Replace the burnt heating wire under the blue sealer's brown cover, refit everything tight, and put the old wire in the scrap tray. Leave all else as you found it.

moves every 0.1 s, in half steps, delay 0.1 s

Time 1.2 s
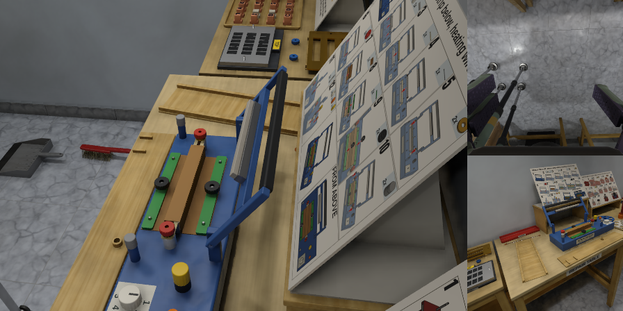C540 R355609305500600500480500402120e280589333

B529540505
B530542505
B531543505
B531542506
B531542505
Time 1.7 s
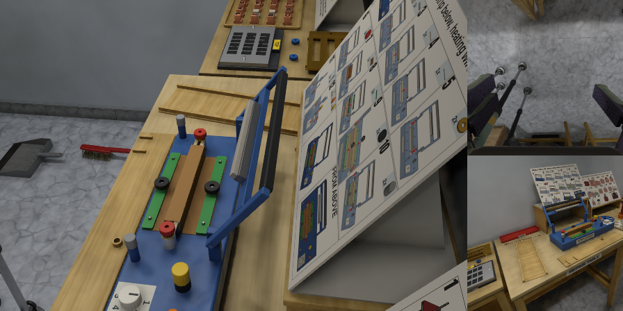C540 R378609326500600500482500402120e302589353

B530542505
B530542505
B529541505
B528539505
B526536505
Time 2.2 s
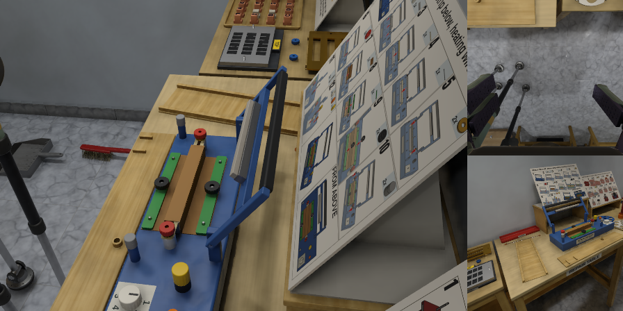C540 R401609347500600500484500401120e324589373

B524532504
B522529503
B519526503
B516522503
B513519503
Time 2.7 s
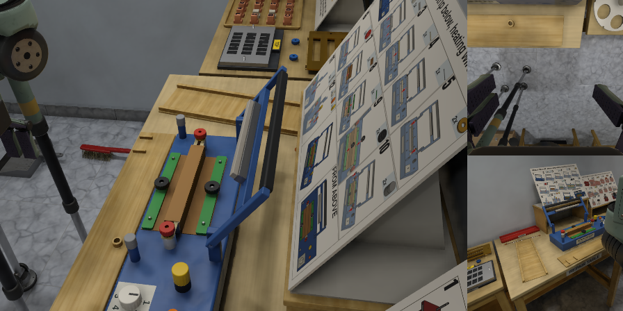C540 R418609364500600500485500401120e341589388

B510514502
B507509501
hold
hold
hold
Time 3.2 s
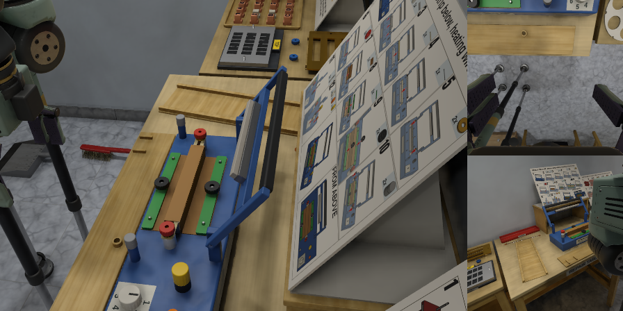C540 R424609370500600500486500401120e347589394

hold
hold
R511502515500500500460e499482506
R522506531500500500460e497462514
R529508543500500500460e496448520
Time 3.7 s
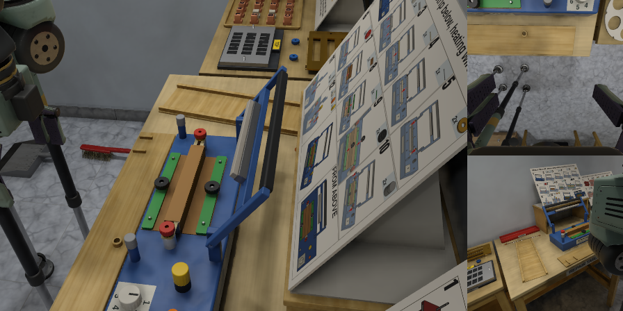C540 R425609371500600500486500401119e347587394

R534510550500500500460e501456515
R535512555500500500460
R540514560500500498460
R542514558500502498466e524490491
R542516560
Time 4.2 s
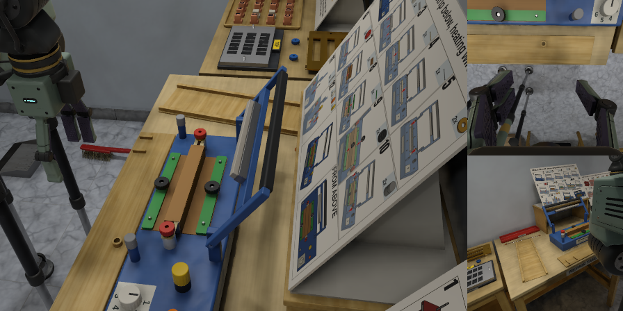C540 R434613385500600499486499401079e349579396

R540516558e530488492
R540514558
R537512555
R537510555e541502482
R532508548
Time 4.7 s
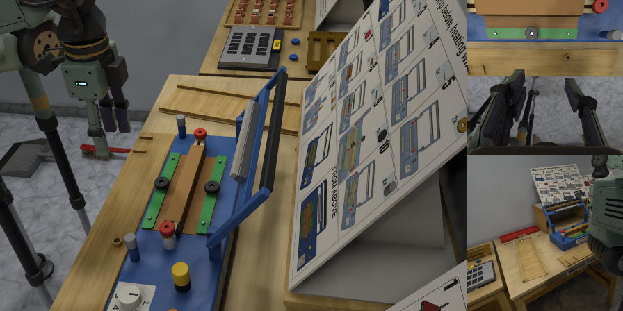C540 R446617402500600499485499401054e358575394

R526508541
R513504523
hold
hold
R500500500502500500500
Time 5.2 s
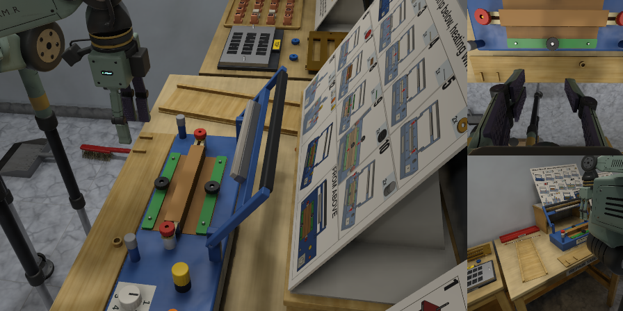C540 R451618410500600499485499401054e365575391

R500500500
hold
hold
hold
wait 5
R516518491500508500488
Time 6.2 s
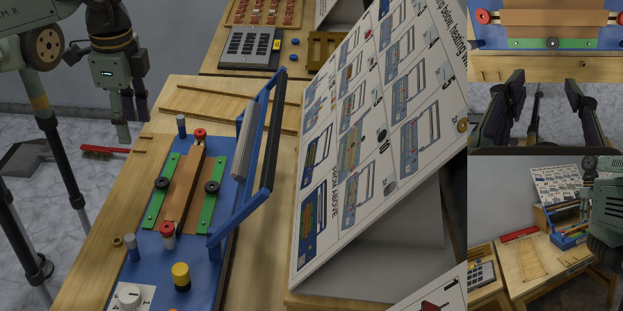C540 R451618410500600500485500401054e365575391

R533538481500514500500
R542556476500518500500e531508490
R542566478498522500500
R530566484498520500500
R516560491500516498500
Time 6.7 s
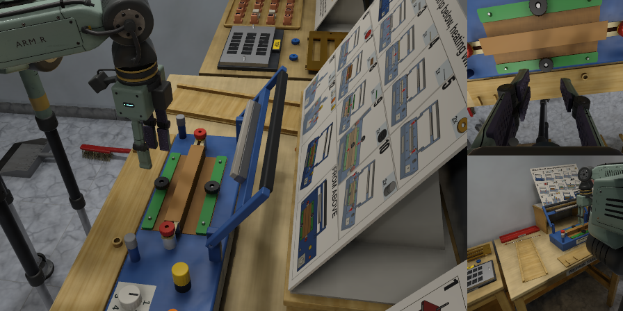C540 R460631405499600500470500405042e371577389

R507536497500510498500
hold
hold
hold
hold
R498508500
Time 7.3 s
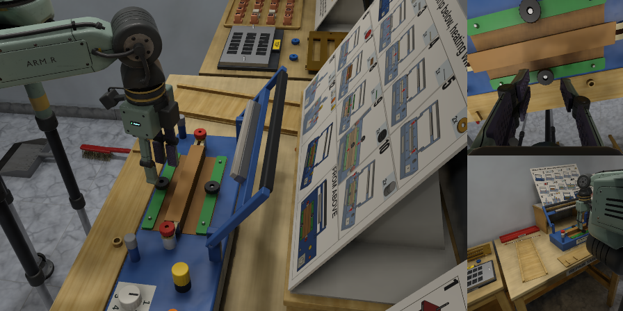C540 R461637405500600500465500406042e373580387

R498516500e498498500
R500520500
R500522502
R500524502
R500522500
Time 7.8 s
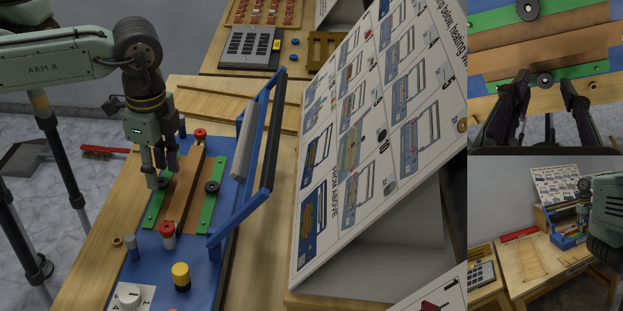C540 R461642405500600500465500406042e373581387

R500520498
R502516498
R502508498498502500500
R500502500
R498502500500500500500
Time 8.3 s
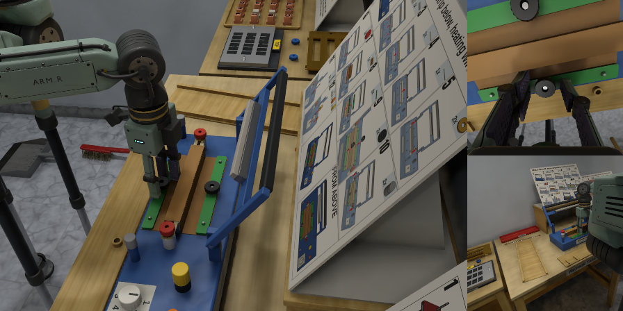C540 R462646404500600500464500407042e373583386

hold
R500502500500500500460
R500502500500500500460
R500502500500500500460
R500500500500500500464
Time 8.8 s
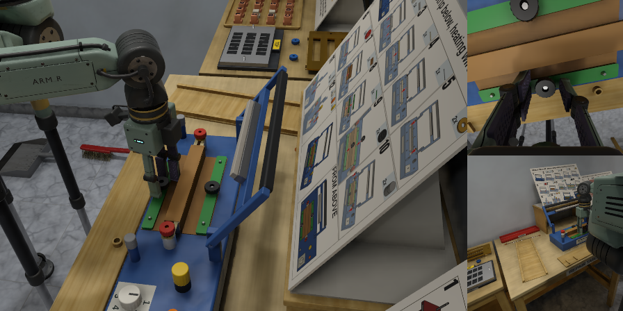C540 R462646404500600500464500407036e373584386

hold
hold
hold
hold
hold
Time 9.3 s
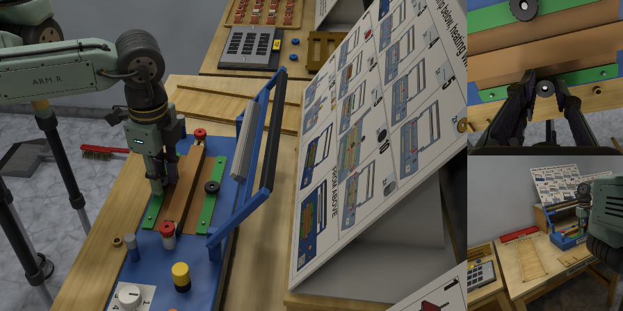C540 R462646404500600500464500407026e373584386

hold
hold
hold
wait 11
R500500500500492500500
R500500500500480500500
